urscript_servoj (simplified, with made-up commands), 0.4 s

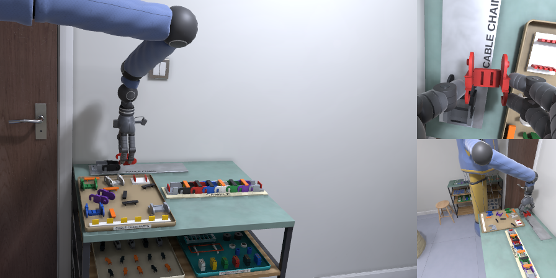R joints 86 39 -115 101 -59 -10 -84, 735 -203 87, 6 7 -100, -58 -81 -9, 52, tips 0 -38 176, 15 37 178, -15 37 178. Torso joints 904. Base. Camera -617 -1372 717, 83 48 -29, 52 -85 10
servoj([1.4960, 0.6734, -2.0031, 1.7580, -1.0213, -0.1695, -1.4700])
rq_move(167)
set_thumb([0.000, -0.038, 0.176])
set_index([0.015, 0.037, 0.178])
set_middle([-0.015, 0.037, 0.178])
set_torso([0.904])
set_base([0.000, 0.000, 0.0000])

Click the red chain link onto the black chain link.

servoj([1.4742, 0.6143, -1.9730, 1.7114, -1.0194, -0.1859, -1.3883])
rq_move(192)
set_thumb([0.000, -0.026, 0.174])
set_index([0.015, 0.028, 0.176])
set_middle([-0.015, 0.028, 0.176])
